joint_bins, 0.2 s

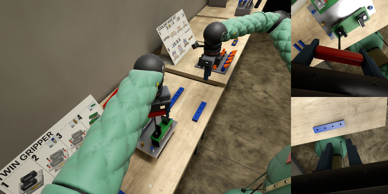R joints 112 65 -88 132 -67 100 -110, 523 -271 219, -1 1 -100, -1 -100 -1, 28. L joints 129 40 -106 119 -60 85 26, 601 94 260, 0 0 -100, -73 -68 0, 83. Torso joints 480. Base. Camera 376 408 738, 45 -56 -70, -83 -54 -11

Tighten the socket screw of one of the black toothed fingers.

128 128 128 128 128 128 128 64 127 128 128 128 127 127 128 139 128 128 128 128
